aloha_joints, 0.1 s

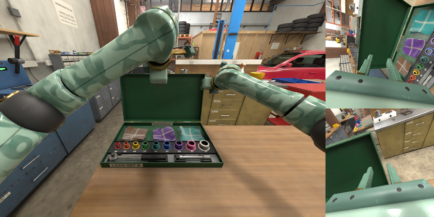R joints 111 31 -80 64 67 -62 -117, 820 -251 267, 90 -1 -44, -4 -100 -5, 40. L joints 117 8 -64 85 89 -125 -163, 638 11 354, 83 0 -55, -55 0 -83, 40. Torso joints 218. Base. Head 0 26. Camera 213 0 432, 90 0 -44, 0 -100 0
[2.040, 0.133, -1.119, 1.482, 1.548, -2.179, -2.847, 0.37, 1.938, 0.537, -1.397, 1.110, 1.176, -1.083, -2.046, 0.36, 0.218, 0.000, 0.000, 0.000, -0.001, 0.449]

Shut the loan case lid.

[2.040, 0.133, -1.119, 1.482, 1.548, -2.178, -2.847, 0.37, 1.932, 0.524, -1.402, 1.073, 1.132, -1.009, -2.129, 0.36, 0.218, 0.000, 0.000, 0.000, -0.001, 0.452]
